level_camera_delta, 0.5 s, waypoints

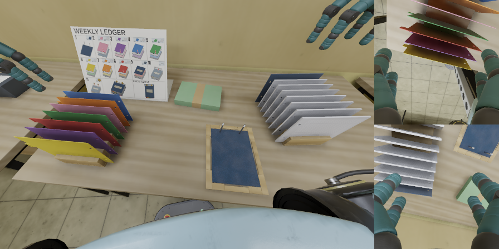R 350 110 329, 0 100 0, -98 0 -21, 92, tips 19 -54 131, 19 54 131, -19 54 131, -19 -54 131. L -383 162 226, 0 100 0, 98 0 18, 112, tips 19 66 131, 19 -66 131, -19 -66 131, -19 66 131. Base. Camera 446, 0 80 59, 100 0 0

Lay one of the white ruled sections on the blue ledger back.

R529538477500458500457t500524500i500479500m500479500r500522500 L501499500500500500500
